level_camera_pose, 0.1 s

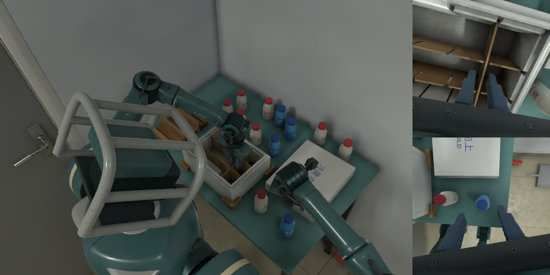R 169 890 488, 14 97 22, 85 0 -52, 52. L 15 1012 727, 1 100 1, 68 0 -73, 20. Base. Camera 1883, -7 76 64, 100 9 0
R542722372514597522585500448052 L504753432501600501568500427020 B500500500

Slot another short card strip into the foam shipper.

L501742434500600500572500431034
